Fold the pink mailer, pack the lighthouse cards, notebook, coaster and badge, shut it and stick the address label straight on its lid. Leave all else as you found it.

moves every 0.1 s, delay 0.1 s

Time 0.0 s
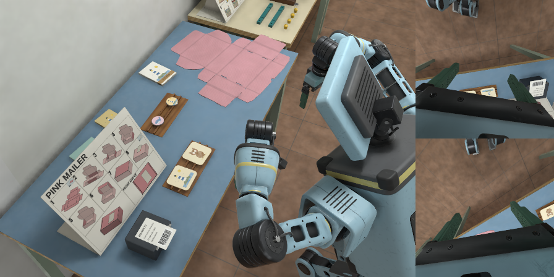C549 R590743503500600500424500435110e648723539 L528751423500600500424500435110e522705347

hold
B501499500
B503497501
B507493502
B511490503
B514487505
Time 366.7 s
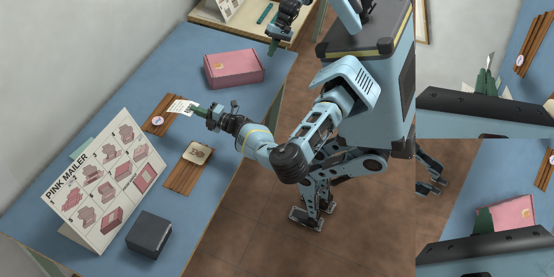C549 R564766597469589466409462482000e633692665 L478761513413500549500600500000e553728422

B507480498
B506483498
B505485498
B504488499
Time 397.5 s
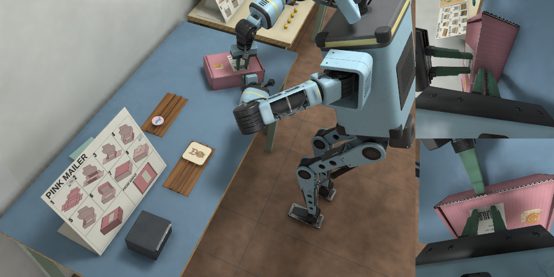C549 R534788601499600505402500478028e596707638 L536794590479536591508593465006e530737475

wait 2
R500500500
R500497501
R499492502 L500499498
R499486503500500500509 L501498494500500499512
R502480503 L501494487
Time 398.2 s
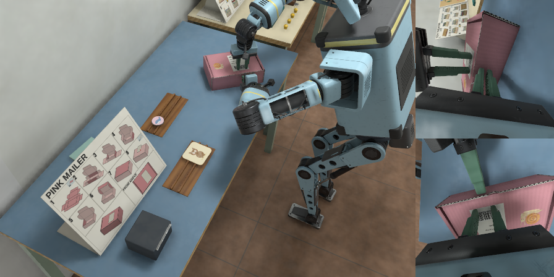C549 R534787601499600505402500478028e596707638 L536794590479535591508594465006e530737475

R505475505500500500510 L500490481500500500515
R507474507 L498488480
R508475509500501500509 L494488482500500500512
R509478509498501502500 L490488485
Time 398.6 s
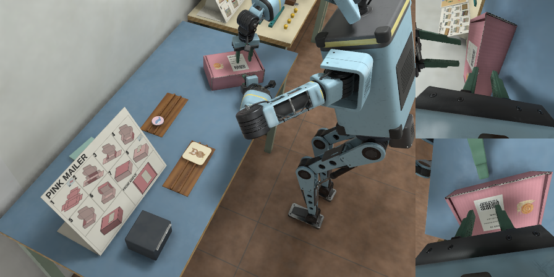C549 R536777603499600505402500478046e598701641 L536790583479536591508593465029e532734467

R509481510495502504509 L488488487500500500511
R510482512494503505500 L487487488
R512482515494503505509e521485526 L487486489500500500512
R513482515494503505500 L485486489
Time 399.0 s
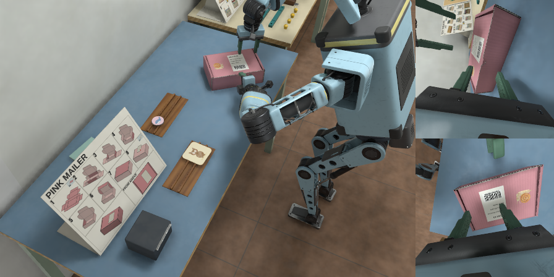C549 R540768607494600500402494481064e605695650 L531785577479536591508593465052e536730459

R514483516495503505509 L484487490500500500512
R515486517495502505500 L483488490
R516486518494502506509 L482486490500500500511
R518488520494503505500 L482486491e505489492
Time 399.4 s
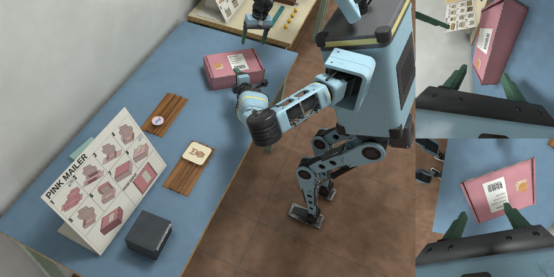C549 R546761614485599492402484486082e616689662 L524779573479536591508593465077e539725453

R519489521494503505509 L482486492500500500512
R520491522494502505500 L480486492
R520493522495502505500e535500524 L479487493
R513497514 L487492496
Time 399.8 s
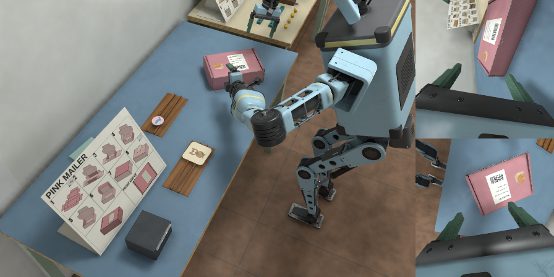C549 R555756623476596484404475492101e631690674 L516773569479536591508593465100e541721450

R505499505 L495497499
hold
hold
hold
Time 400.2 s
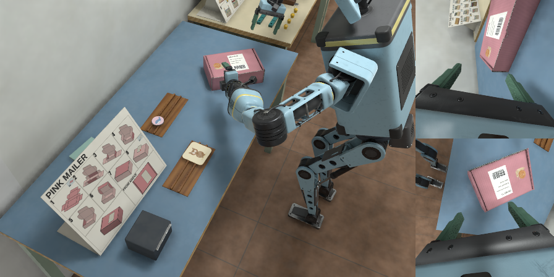C549 R558755626474595483404473493101e636689677 L513771568480536591508593465100e542720449

hold
hold
hold
hold
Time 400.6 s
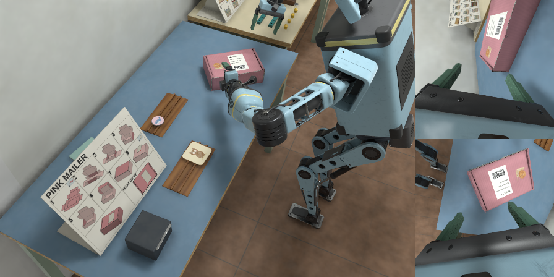C549 R558755626474595483404473493101e636689677 L513771568479536591508593465100e542720449

hold
hold
hold
hold
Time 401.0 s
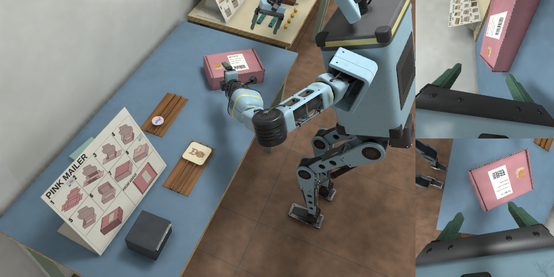C549 R558755626474595483404473493101e636689677 L513771568479536591508593465100e542720449

done
